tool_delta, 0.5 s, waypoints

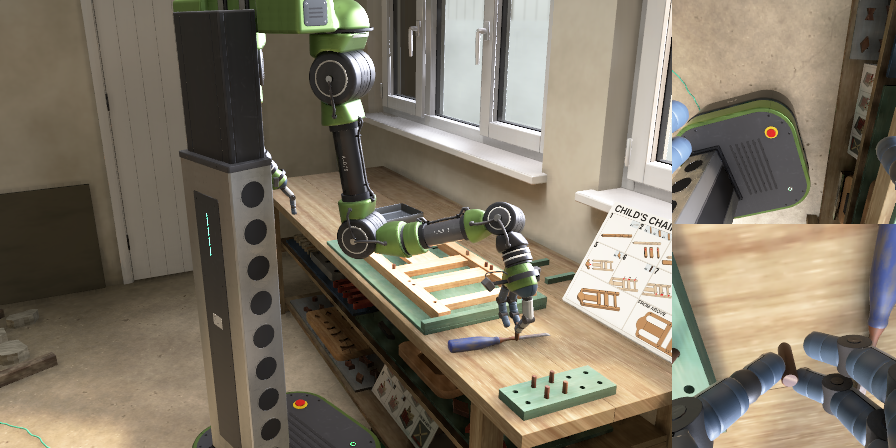R 375 674 1257, 2 100 9, -31 -8 95, 7, tips 0 -8 145, 12 20 147, -12 11 146. L -229 659 2079, -1 100 0, 95 1 31, 111, tips 0 65 146, 12 -63 147, -12 -63 147. Base. Camera 774, -1 32 95, 100 3 0

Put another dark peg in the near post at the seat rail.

R474713516496504438493t500506498i500500500m500492497 L500500500500500500500t500500500i500500500m500500500 B500500500
